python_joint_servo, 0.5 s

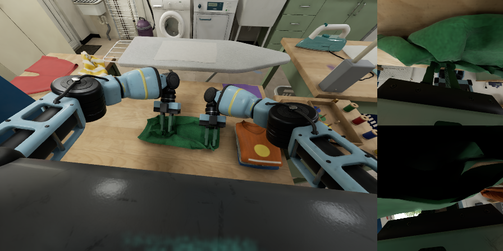R joints 95 2 -107 42 133 -112 43, 407 -63 829, -89 2 -45, -2 -100 0, 21. L joints 101 14 -104 55 120 -105 32, 456 138 838, -73 1 -68, -11 -99 10, 24. Torso joints 434. Base. Head 6 57. Camera 168 7 1331, 54 5 -84, 10 -100 0
right.servo_j([1.663, 0.032, -1.875, 0.735, 2.316, -1.962, 0.752])
right.gripper.move(0.021)
left.servo_j([1.766, 0.251, -1.820, 0.962, 2.091, -1.840, 0.551])
left.gripper.move(0.024)
torso.move(0.434)
base.move(0.000, 0.000, 0.000)
head.move(0.099, 1.001)

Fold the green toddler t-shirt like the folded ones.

right.servo_j([1.770, 0.121, -1.894, 0.960, 2.289, -1.805, 0.827])
left.servo_j([1.835, 0.300, -1.842, 1.082, 2.081, -1.751, 0.605])
